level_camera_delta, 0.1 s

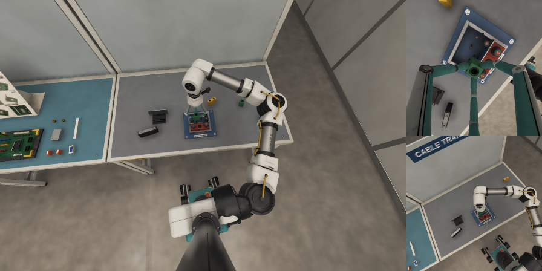R -43 805 447, 0 100 0, 10 0 -99, 29, tips 0 -20 198, 19 10 199, -20 10 199. Base. Camera 944, 0 93 36, 100 0 0

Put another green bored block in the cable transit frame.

R500501499500500499485t500502499i492497498m509498498
